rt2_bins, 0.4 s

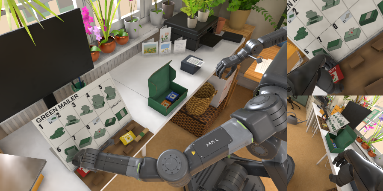R 295 -243 877, 11 13 -99, 64 75 17, 31, tips 15 24 124, 21 70 126, 4 70 125, -13 71 122, -28 72 109. L 532 610 761, 0 0 -100, -100 0 0, 64, tips 15 -7 125, 21 -86 125, 4 -86 125, -12 -87 122, -28 -89 109. Base. Camera 52 760 1609, 48 -54 -69, -76 -65 -2

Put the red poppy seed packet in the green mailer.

0 128 128 128 128 128 128 172 128 128 128 128 128 128 128 128 128 128 128 128 128 128 128 128 127 130 128 128 128 113 128 125 128 128 133 128 128 133 128 128 133 128 128 134 128 128 128 128
